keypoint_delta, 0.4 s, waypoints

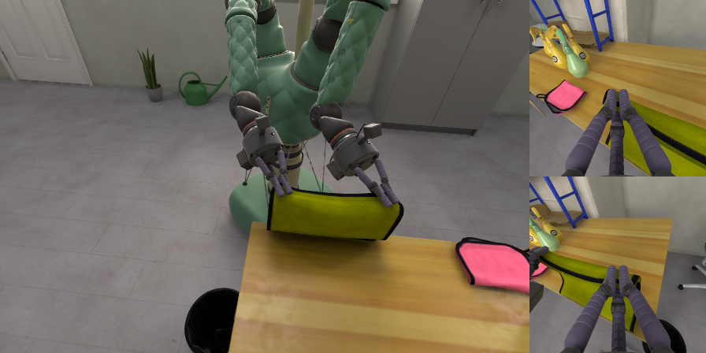R 49 407 415, 36 29 -89, -82 -35 -45, 6. L 255 405 391, 42 28 -86, -80 -33 -50, 5. Camera 1324, 2 66 75, 100 -3 0

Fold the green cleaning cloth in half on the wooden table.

R502478522498500499505504503 L501477519501502501501502501
